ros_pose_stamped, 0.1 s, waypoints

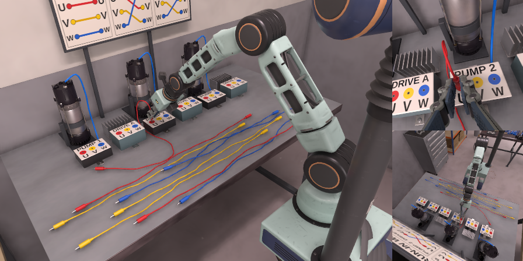R 731 85 88, 68 7 -73, 8 -100 -3, 11. Base. Camera -204 596 715, 65 -51 -56, -63 -77 -4
pose: {position: {x: 0.7307, y: 0.0854, z: 0.0878}, orientation: {x: -0.930, y: -0.031, z: -0.365, w: 0.027}}
gripper: {position: 0.0109}
base: {forward: 0.0000, left: 0.0000, turn_left: 0.000}

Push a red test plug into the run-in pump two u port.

pose: {position: {x: 0.7298, y: 0.0850, z: 0.0729}, orientation: {x: -0.931, y: -0.033, z: -0.364, w: 0.025}}
gripper: {position: 0.0000}
base: {forward: -0.0006, left: 0.0006, turn_left: -0.001}
